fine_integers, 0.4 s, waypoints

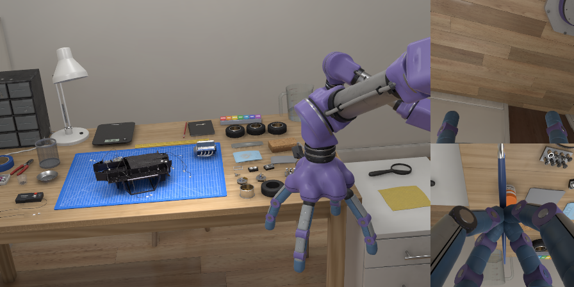R 714 -433 181, 22 -25 -94, 96 -12 25, 1, tips 0 -8 179, 12 1 178, 1 12 179, -11 2 179. L 444 406 320, 0 0 -100, 0 -100 0, 195, tips 0 110 179, 110 0 179, 0 -110 179, -110 0 179. Camera 103 1383 1010, 46 -78 -42, -87 -48 -6
71437,-43312,18079,21283,18222,2,77,0,-817,17892,1210,140,17843,70,1220,17873,-1052,193,17874,44410,40572,32002,-31413,-9,-7,19540,0,10979,17881,10987,0,17877,-2,-10987,17877,-10987,4,17877

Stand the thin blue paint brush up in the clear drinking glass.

72753,-41304,21671,17806,18811,354,0,0,175,17307,-118,26,17031,46,-207,17042,372,-33,17006,44407,40572,32006,-31412,-8,-14,19540,0,10979,17881,10987,0,17877,-2,-10987,17877,-10987,4,17877
